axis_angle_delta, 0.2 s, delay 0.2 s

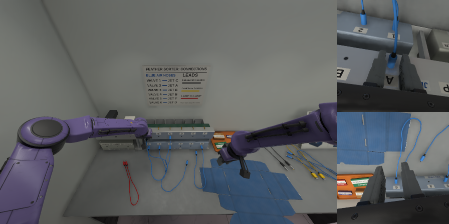R 426 -275 243, 17 3 -99, -18 98 0, 30. L 628 148 174, 38 0 -93, 0 100 0, 26. Base. Head 0 38. Camera 136 0 787, 79 0 -62, 0 -100 0

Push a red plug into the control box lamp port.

right position: 0.1 0.0 0.0
left position: -0.7 0.0 1.4; rotation: 0.09 -0.30 -0.95 0.2
base: 0.0 0.0 0.0
head: -0.1 0.0
